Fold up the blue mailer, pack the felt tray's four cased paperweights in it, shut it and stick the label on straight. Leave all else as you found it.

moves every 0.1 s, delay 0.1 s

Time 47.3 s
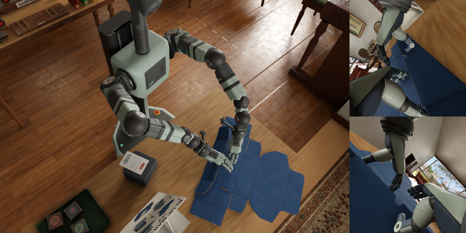C558 R560799377531594485584465458065t512512590i518589604m504589605r490590602e469719384 L574805395502600505522494597081t512510603i518411604m504411606r489410602e550723471

R504516497
Lm501503500
hold
Lm502503500
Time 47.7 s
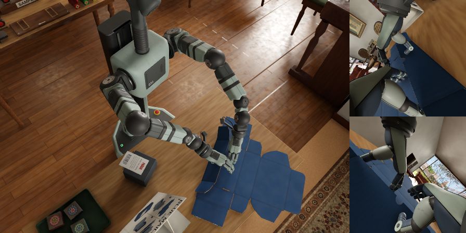C558 R561800376531594485584466458064t512513590i518589604m504589605r490590602e471720384 L573805396502600505522494597081t512510603i518411604m503411605r489410602e550724471

hold
hold
Lm502502501
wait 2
R500507499
R499501500
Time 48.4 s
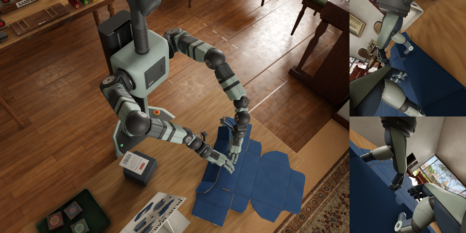C558 R561800376530594485584466458064t512513590i518589604m504589605r490590602e471720384 L573805396502600505522494597081t512510603i518411604m504411605r489410602e550724471

R497498502
R493495504
R490494505 Lm499500502
R489493505
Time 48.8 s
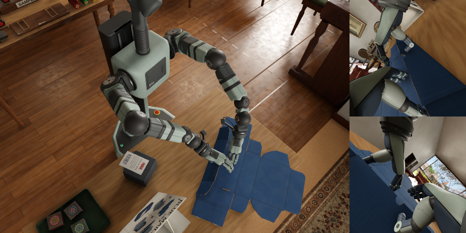C558 R559798377530594485584466458065t512512590i518589604m504589605r490590602e469718384 L574805395502600505522495597081t512510603i518411604m505412605r489410602e550723471

R488494505
R487495506e489498496 Lm499499501
R486497506 Lm499499500
R485498506 Lm498499500
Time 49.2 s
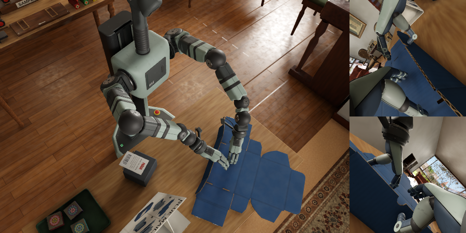C558 R554795379531594485584466458065t513512590i518589604m504589605r490590602e464715383 L574805395502600505522495597081t512510603i518411604m504412606r489410602e550723471

R485499506 Lm498498500
R486501507
R486504506
R487505505 Lm499497500
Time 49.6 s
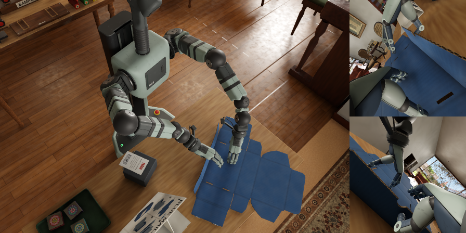C558 R547795382531594485584466458065t513512590i518589604m504589605r490590602e460714382 L574805395502600505522495597081t512510603i518411604m504412606r489410602e550723471

R490506505
R492505504 Lm498497499
R495504502
Lm498497499
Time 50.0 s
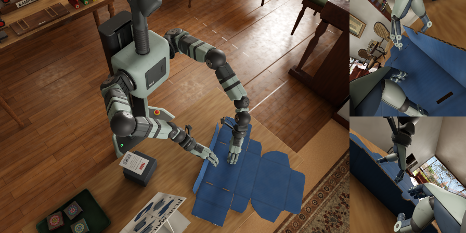C558 R543798383531594485584466458065t513512590i518589604m504589605r490590602e457714381 L574805395502600505522495597081t512510603i518411604m504411605r489410602e550723471

hold
Lm499496500
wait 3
Lm498496501
hold
hold
Rt500500501
Rt501498505
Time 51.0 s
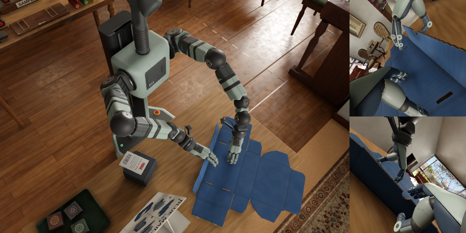C558 R543798383531594485584466458065t513512590i518589604m504589605r490590602e457714381 L574805396502600505523495597081t512510603i518411604m503411606r489410602e550723471

Rt501492511 Lm498495499
Rt500484512
Rt499481507
Rt499487502
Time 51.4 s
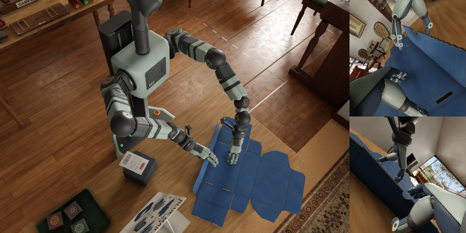C558 R543798383531594485584466458077t514500603i518589604m504589605r490590602e457714381 L574805396502600505523495597081t512510603i518411604m503410605r489410602e550723471

hold
Rt500497500 Lm499496500
hold
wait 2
L499497502
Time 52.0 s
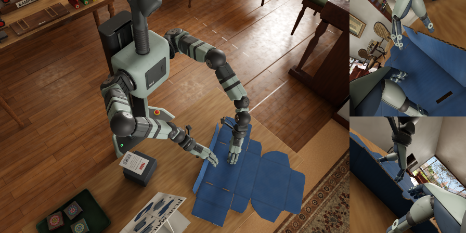C558 R543798383531594485584466458081t513489603i518589604m504589605r490590602e457714381 L574805396502600505522495597081t512510603i518411604m503410605r489410602e550723471

R499499500501499501500 L499490503
L497488505500500500500m500501500
R498498500500498501500 L495489510498501500500m501503500
R498498501500498501500 L492492517498501501500m501503500
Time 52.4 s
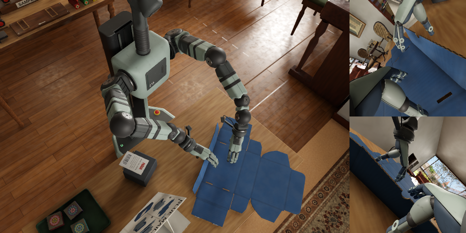C558 R543798383530594486585467459081t513489603i518589604m504589605r490590602e456714381 L573802397502600506523494597081t512510603i518411604m502407605r489410602e549720472

R499498500501499501500 L490494521498500501500m501502500
R499499500501498502500 L488495525498501501500
R499499500 L486496526498501500500
R499498500500498501500 L486497525498501500500
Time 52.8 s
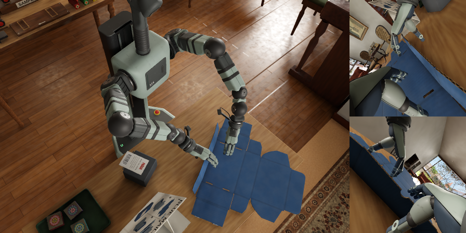C558 R542798383528595488587470461081t513489603i518589604m504589605r490590602e455714380 L569800406501600502524498597081t512510603i518411604m503410605r489410602e548711475

R499498500500498501500 L486498522498502501500
R499498499500499501500 L487499519499503501500
R499499500501499502500 L488500515500503500500
R499499500 L489500512500503500500
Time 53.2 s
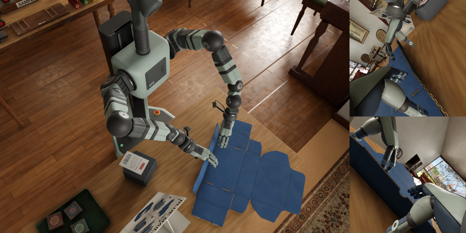C558 R542797382527596489588471463081t513489603i518589604m504589605r490590602e454713380 L563799414500600500527500596081t512510603i518411604m503410605r489410602e545704479

R499499500500499501500 L490500509
L494500505500501500500
hold
hold
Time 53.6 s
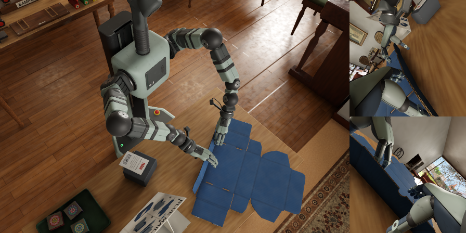C558 R542797382525596489589473464081t513489603i518589604m504589605r490590602e454713381 L560799417501600500529500596081t512510603i518411604m503410605r489410602e543701480

hold
hold
R499499502
hold
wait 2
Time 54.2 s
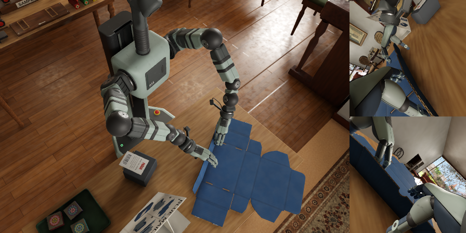C558 R542797382525596489589473464081t513489603i518589604m504589605r490590602e453713381 L560799417500600500529500596081t512510603i518411604m503410605r489410602e543701480

Rt500505501i500496501m500499500r500499500
Rt500509501i500492501m500495500r500495500
Rt500508501i500492501
Rt500506500i500494500m500495500r500495500
Rt500506500i500495500m500495500r500495500
Rt500505500i500495500m500495500r500495500
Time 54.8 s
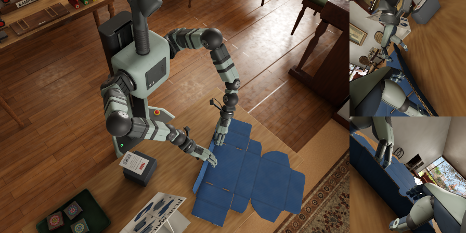C558 R542797382525596489589473464070t513499604i518579605m504584605r490584602e453713381 L560799417500600500529500596081t512510603i518411604m503410605r489410602e543701480

Rt500506500i500495500m500495500r500495500
Rt500506500i500495500m500495500r500495500
Rt500506500i500495500m500495500r500495500
Rt500505500i500495500m500495500r500495500
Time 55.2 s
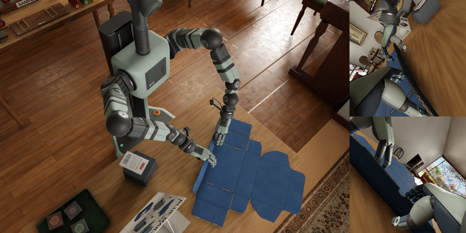C558 R542797382525596489589473464056t513506604i518573605m504577605r490577602e453713381 L560799417500600500529500596081t512510603i518411604m503410605r489410602e543701480

Rt500505500i500495500m500495500r500495500
Rt500504500i500495500m500495500r500495500
Rt500504500i500495500m500495500r500495500
Rt500504500i500495500m500495500r500495500
